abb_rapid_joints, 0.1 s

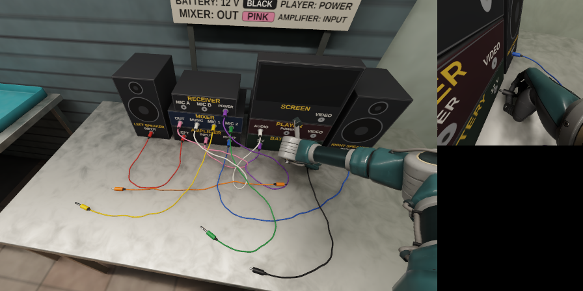R joints 73 47 -107 80 -144 79 -12, 614 -381 24, 51 -11 -85, -22 -98 0, 2, tips 18 34 106, 18 57 108, 7 45 63, -10 43 56, -22 42 51. Torso joints 711. Base. Camera 133 -9 651, 67 -3 -74, -5 -100 0
MoveAbsJ [72.9,47.0,-107.5,80.1,-143.8,78.8,-11.7], vmax, fine, tool0;
g_MoveTo 2.3;
Set_thumb [17.8,34.0,106.2];
Set_index [18.3,57.3,108.1];
Set_middle [6.5,45.2,62.6];
Set_ring [-10.1,43.2,55.6];
Set_little [-21.8,41.6,50.9];
Set_torso [711.0];
Set_base [0.0,0.0,0.0];

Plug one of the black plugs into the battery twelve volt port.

MoveAbsJ [72.9,46.3,-107.2,78.7,-143.5,78.4,-12.0], vmax, fine, tool0;
g_MoveTo 0.0;
Set_thumb [18.8,40.5,103.0];
Set_index [19.4,50.0,104.6];
Set_middle [6.6,44.9,63.2];
Set_ring [-10.2,42.9,55.5];
Set_little [-21.3,41.5,51.1];
Set_base [0.1,0.1,0.0];
